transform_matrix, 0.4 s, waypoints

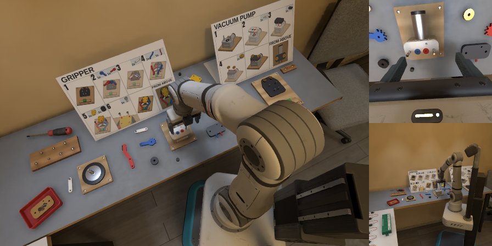R 275 -264 905, 0 0 -100, -84 -55 -1, 98. Base. Camera 196 114 1651, 10 -46 -88, -99 -14 -3
matrix: 0.547 -0.837 0.005 0.275 -0.837 -0.547 0.003 -0.264 0.000 -0.006 -1.000 0.905; gripper: 0.098
base: 0.000 0.000 0.000

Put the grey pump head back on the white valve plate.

matrix: 0.547 -0.837 0.002 0.159 -0.837 -0.547 0.005 -0.304 -0.003 -0.004 -1.000 0.893
